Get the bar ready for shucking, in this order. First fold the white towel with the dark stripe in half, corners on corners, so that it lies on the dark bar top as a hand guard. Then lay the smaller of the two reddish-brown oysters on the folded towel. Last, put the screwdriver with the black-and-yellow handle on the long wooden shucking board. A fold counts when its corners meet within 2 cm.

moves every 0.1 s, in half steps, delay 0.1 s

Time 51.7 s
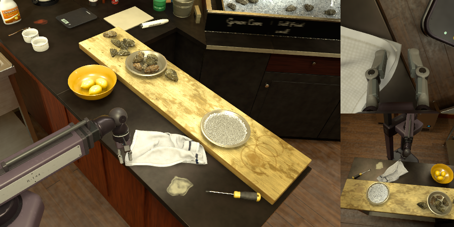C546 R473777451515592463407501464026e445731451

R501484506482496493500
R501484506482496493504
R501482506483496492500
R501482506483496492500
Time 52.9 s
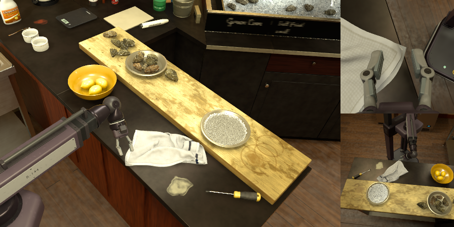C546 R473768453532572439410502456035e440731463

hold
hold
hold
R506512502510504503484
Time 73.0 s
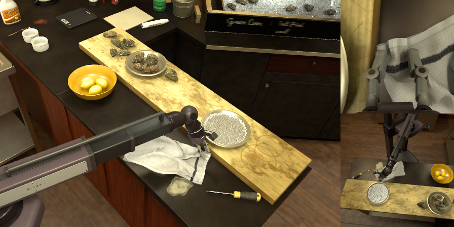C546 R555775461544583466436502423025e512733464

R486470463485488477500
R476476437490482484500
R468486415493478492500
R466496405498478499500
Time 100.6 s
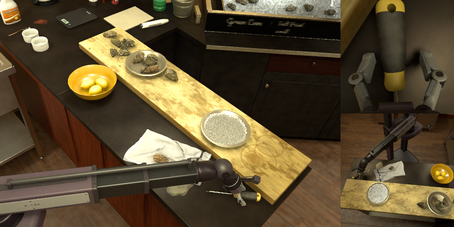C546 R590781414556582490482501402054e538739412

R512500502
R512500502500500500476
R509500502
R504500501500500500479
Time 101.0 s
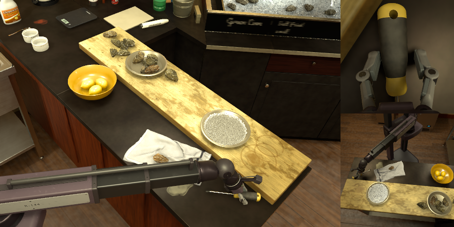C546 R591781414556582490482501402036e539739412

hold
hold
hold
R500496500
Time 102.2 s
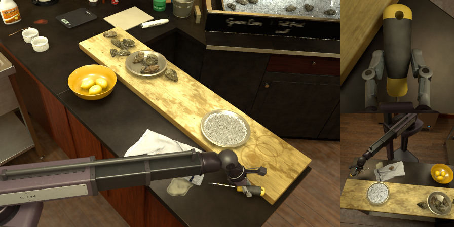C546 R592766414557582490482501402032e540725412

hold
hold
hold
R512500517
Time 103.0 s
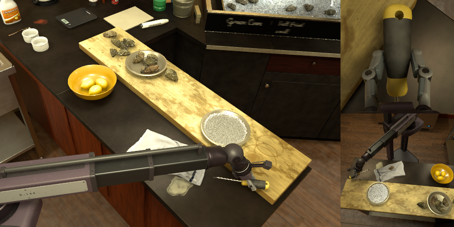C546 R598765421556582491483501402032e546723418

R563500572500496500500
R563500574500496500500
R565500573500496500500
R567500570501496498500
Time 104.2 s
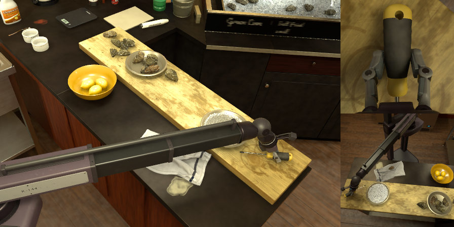C546 R628765453557582494489501401032e577724446

R500522500e501522498
R500530500e500530500
R500524500e500524500
hold
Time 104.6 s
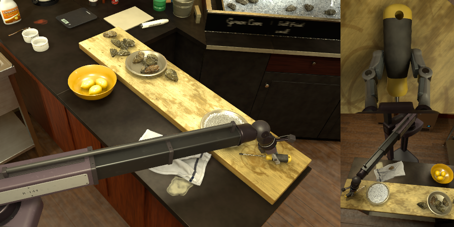C546 R628769453557582494489501401032e577728446

hold
R500498500500500500515
R500500500500500500526
hold
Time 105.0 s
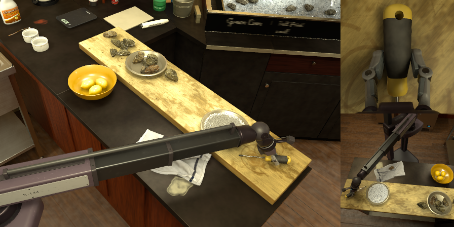C546 R628770453557582494489501401034e577729446

hold
hold
hold
R499496502
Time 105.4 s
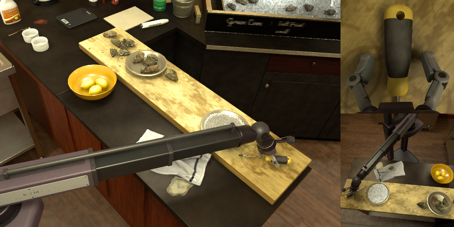C546 R628770453557582494489501401058e577729446

R499486502e500486500
R500472500e501470498
R500456500e498462499
R500446500e496456499
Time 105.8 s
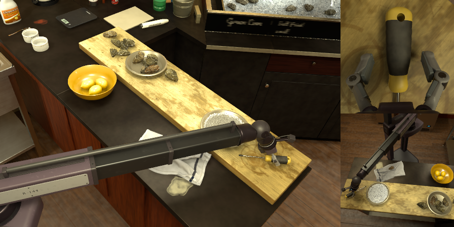C546 R628767453557582494489501401058e577726446

R500444500e496456499
R500446500e497456500
R500448500e500458500
R500448500e500456500
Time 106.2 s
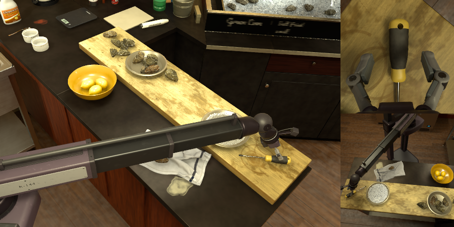C546 R628757453558581494489501401058e576716446

R500448500e500458500
R500450500e500456500
R500456500e503458500
R500470500e506466499
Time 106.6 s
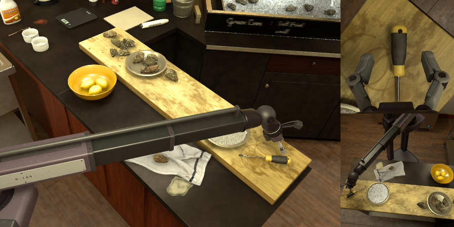C546 R628747453558581494489501401058e576706446

Re503486500
hold
hold
hold
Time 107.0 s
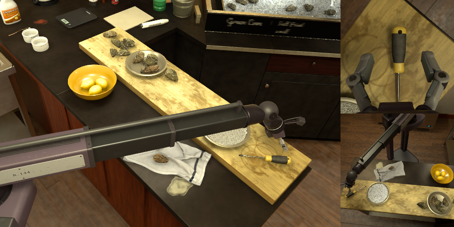C546 R628743453557582494489501401058e577702446

R499498502
hold
hold
hold
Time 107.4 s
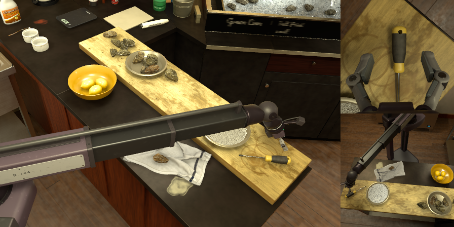C546 R628743453557582494489501401058e577702446

hold
hold
hold
hold
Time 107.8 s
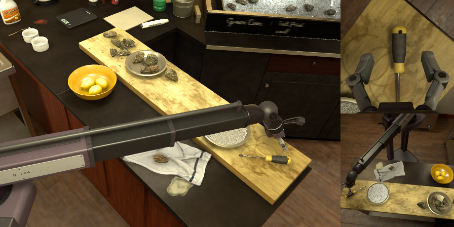C546 R628743453557582494489501401058e577702446

hold
hold
hold
hold
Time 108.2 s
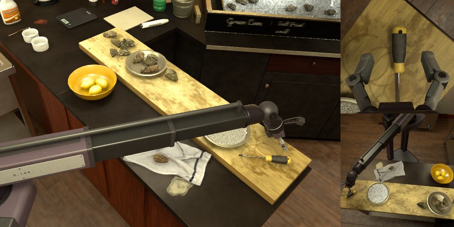C546 R628743453557582494489501401058e577702446

done
